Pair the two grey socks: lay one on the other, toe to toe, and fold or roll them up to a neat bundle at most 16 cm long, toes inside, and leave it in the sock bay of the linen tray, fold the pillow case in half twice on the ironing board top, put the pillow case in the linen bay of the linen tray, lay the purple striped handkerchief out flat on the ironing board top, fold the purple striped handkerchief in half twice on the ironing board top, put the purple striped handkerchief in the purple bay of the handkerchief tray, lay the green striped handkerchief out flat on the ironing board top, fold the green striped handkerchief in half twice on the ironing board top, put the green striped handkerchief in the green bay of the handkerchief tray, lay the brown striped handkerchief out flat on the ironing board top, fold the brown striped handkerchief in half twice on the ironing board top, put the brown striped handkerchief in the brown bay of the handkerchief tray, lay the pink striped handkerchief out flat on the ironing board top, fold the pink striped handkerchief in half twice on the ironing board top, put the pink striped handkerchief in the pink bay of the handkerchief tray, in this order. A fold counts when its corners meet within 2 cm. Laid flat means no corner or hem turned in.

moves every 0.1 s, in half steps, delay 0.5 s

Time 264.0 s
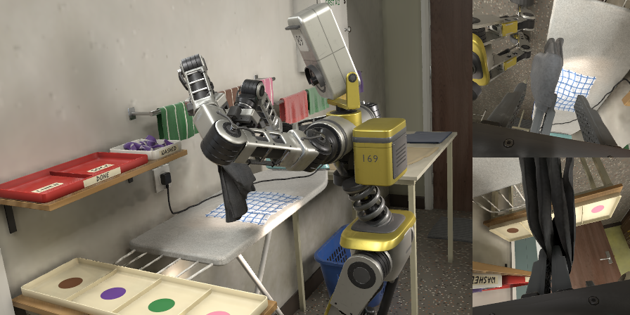C514 R484586634457568441581501442004e530598714 L479575625518594528416500554065e485563552

R499502498508500494500 L497516493516500491500
R500500498508500494500e496468501 L497520495517500490500
R498500500510500494500 L498524500515500489503
R498498501507500496500 L501528504512500493500
R500498498505498497500 L504534509510500494494
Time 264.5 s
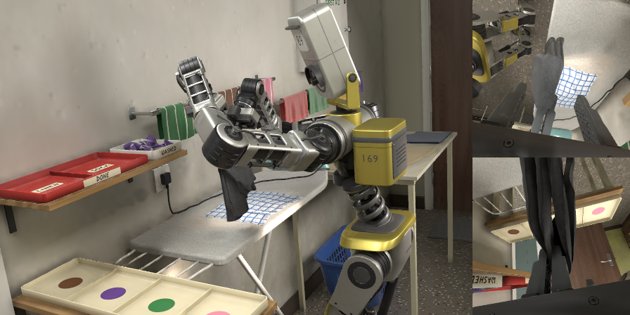C514 R483585634458571443581502442004e530595713 L478576624522591534416500554065e487567549

L509536516
L512536519
L515536522
L515534522
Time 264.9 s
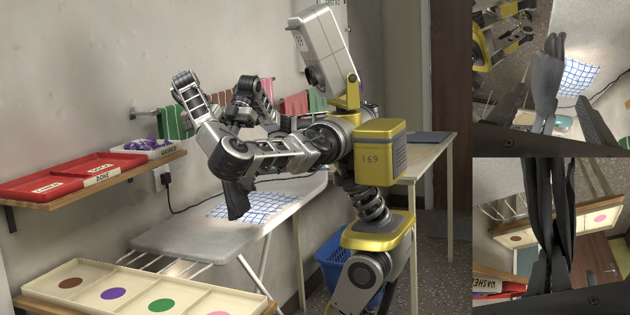C514 R483585633461576448582502442004e529589712 L478581623528585544416500554068e489573544

L510524517
L507514512
L504506507500500500503
L501502502
